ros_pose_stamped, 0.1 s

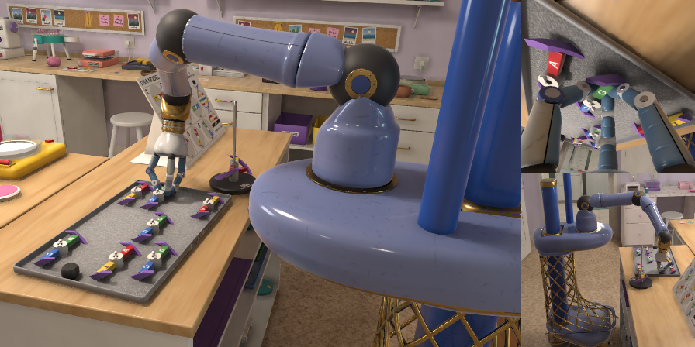R 513 -241 787, 2 30 -95, -100 7 0, 9, tips 0 -24 147, 6 4 147, -6 4 147. Base. Camera 84 736 1270, 17 -91 -38, -98 -20 4
pose: {position: {x: 0.5132, y: -0.2413, z: 0.7875}, orientation: {x: -0.675, y: 0.723, z: 0.103, w: 0.110}}
gripper: {position: 0.0094}
thumb: {thumb_x: 0.0000, thumb_y: -0.0236, thumb_z: 0.1468}
index: {index_x: 0.0064, index_y: 0.0035, index_z: 0.1472}
middle: {middle_x: -0.0063, middle_y: 0.0035, middle_z: 0.1473}
base: {forward: 0.0000, left: 0.0000, turn_left: 0.000}

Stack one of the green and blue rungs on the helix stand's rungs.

pose: {position: {x: 0.5136, y: -0.2403, z: 0.8112}, orientation: {x: -0.675, y: 0.722, z: 0.103, w: 0.110}}
gripper: {position: 0.0138}
thumb: {thumb_x: 0.0000, thumb_y: 0.0004, thumb_z: 0.1338}
index: {index_x: -0.0216, index_y: -0.0125, index_z: 0.1222}
middle: {middle_x: 0.0217, middle_y: -0.0125, middle_z: 0.1223}
